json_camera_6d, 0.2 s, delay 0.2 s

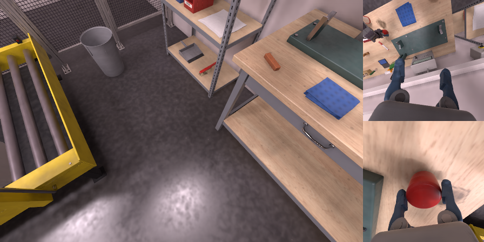R 847 66 511, 1 45 89, -26 87 -43, 69. L 730 -572 143, 1 45 90, -1 -90 45, 72. Base. Camera 1436, -1 -44 -90
{"right": {"position": [0.847, 0.066, 0.511], "rotation": [0.967, 0.222, -0.126, -0.255, 0.866, -0.430], "gripper": 0.069}, "left": {"position": [0.730, -0.572, 0.143], "rotation": [-1.000, 0.014, 0.004, -0.011, -0.895, 0.445], "gripper": 0.072}, "base": [0.000, 0.000, 0.000]}

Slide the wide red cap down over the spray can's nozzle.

{"right": {"position": [0.847, 0.063, 0.507], "rotation": [0.967, 0.223, -0.124, -0.255, 0.866, -0.430], "gripper": 0.068}, "left": {"position": [0.730, -0.572, 0.143], "rotation": [-1.000, 0.013, 0.004, -0.010, -0.895, 0.445], "gripper": 0.072}, "base": [0.000, 0.000, 0.000]}
